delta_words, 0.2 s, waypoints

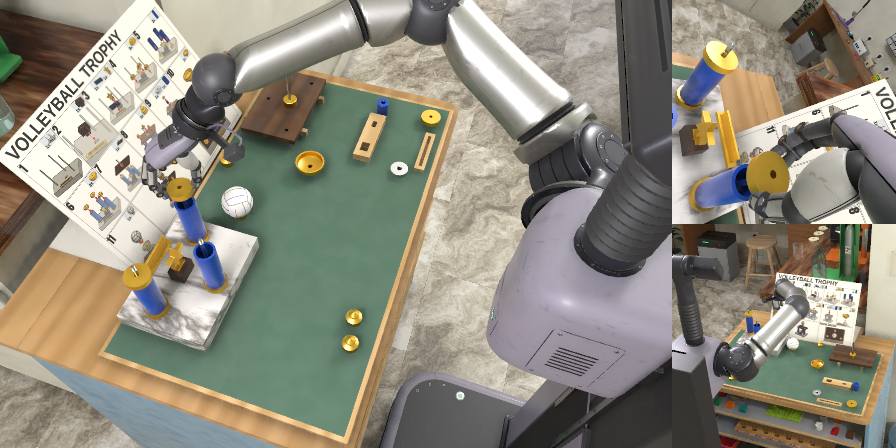R -246 684 537, 0 100 0, -96 0 -28, 32, tips 13 15 104, 20 60 105, 6 60 105, -9 36 47. Base. Camera 866, 0 83 56, 100 1 0

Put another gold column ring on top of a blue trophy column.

R left 1 down 6 near 1 close 15t501515497i499492498m500493498r500500500 B500500500
